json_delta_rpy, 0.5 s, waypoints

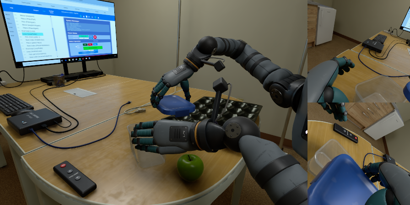R 434 -271 917, 7 -25 -97, 97 25 1, 96, tips 15 -19 120, 21 113 121, 4 111 124, -13 109 121, -28 102 104. L 492 -107 887, 4 -82 -57, -99 4 -13, 96, tips 15 26 115, 21 -120 115, 4 -120 116, -13 -121 113, -27 -112 97. Camera 564 331 1132, -10 -94 -33, -99 11 0

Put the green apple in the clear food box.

{"right": {"position": {"x": -33.6, "y": -18.9, "z": 2.3}, "rotation": {"roll": -0.2, "pitch": 0.5, "yaw": -0.1}, "thumb": {"thumb_x": -3.7, "thumb_y": 18.1, "thumb_z": 4.0}, "index": {"index_x": 0.0, "index_y": -11.8, "index_z": 4.1}, "middle": {"middle_x": 0.0, "middle_y": -11.0, "middle_z": 2.0}, "ring": {"ring_x": 2.0, "ring_y": -11.0, "ring_z": 3.0}, "little": {"little_x": -0.2, "little_y": 1.6, "little_z": -0.7}}, "left": {"position": {"x": -31.4, "y": 1.9, "z": 14.7}, "rotation": {"roll": 18.2, "pitch": -7.5, "yaw": -10.2}, "thumb": {"thumb_x": -0.1, "thumb_y": -14.6, "thumb_z": 8.3}, "index": {"index_x": 0.0, "index_y": 13.0, "index_z": 8.7}, "middle": {"middle_x": 0.1, "middle_y": 14.0, "middle_z": 8.5}, "ring": {"ring_x": 0.0, "ring_y": 14.5, "ring_z": 8.8}, "little": {"little_x": -0.9, "little_y": 7.5, "little_z": 5.7}}}
